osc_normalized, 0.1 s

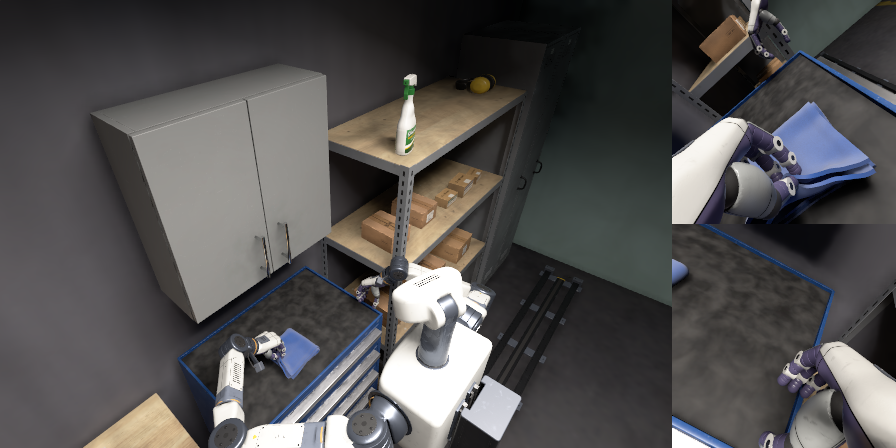R 471 -300 75, -7 27 -96, 100 3 -7, 51, tips 15 14 125, 21 80 126, 4 80 126, -12 80 122, -27 82 109. L 572 100 56, -1 -21 -98, 5 98 -21, 0, tips 18 -45 122, 27 -56 125, 4 -51 124, -13 -49 122, -28 -51 109. Base. Camera -165 576 1252, 55 -60 -59, -75 -66 -2

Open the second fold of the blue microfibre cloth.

[0.000, 0.000, 0.000, 0.000, 0.000, 0.000, -0.07, 0.000, 0.000, 0.000, 0.000, 0.000, 0.000, 0.000, 0.000, 0.000, 0.000, 0.000, 0.000, 0.000, 0.000, 0.000, 0.002, -0.044, 0.057, 0.000, 0.000, 0.000, 1.00, 0.000, 0.000, 0.000, 0.000, 0.000, 0.000, 0.000, 0.000, 0.000, 0.000, 0.000, 0.000, 0.000, 0.000, 0.000, 0.000, 0.000, 0.000]
